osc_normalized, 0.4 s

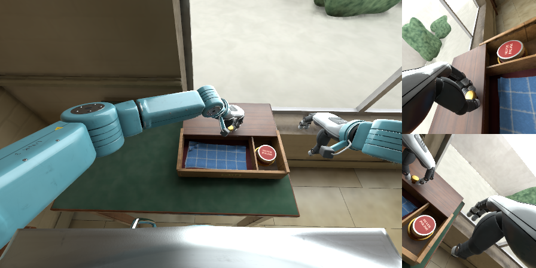R 385 -326 1013, 9 0 -100, 100 -2 9, 74, tips 15 2 125, 22 92 126, 4 92 125. L 493 -116 914, 0 0 -100, -56 83 0, 18, tips 15 -29 124, 22 -61 126, 4 -64 125. Base. Head 0 57. Camera 107 0 1460, 55 0 -83, 0 -100 0

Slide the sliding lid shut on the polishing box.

[-0.001, -0.010, 0.005, 0.000, 0.000, 0.000, -0.55, 0.000, 0.000, 0.000, 0.000, 0.000, 0.000, 0.000, 0.000, 0.000, -0.012, 0.004, -0.001, 0.000, 0.000, 0.000, 0.94, 0.000, 0.000, 0.000, 0.000, 0.000, 0.000, 0.000, 0.000, 0.000, 0.000, 0.000, 0.000, 0.000, 0.000]
